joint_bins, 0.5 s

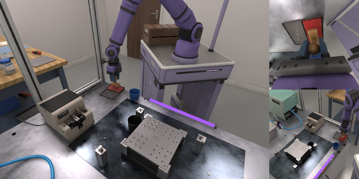R joints 66 46 -16 114 30 23 22, 338 -605 86, 0 0 -100, -79 61 0, 30. Camera 1199 -633 573, -81 15 -56, 18 98 1

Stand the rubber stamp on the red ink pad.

130 131 130 127 129 125 127 61
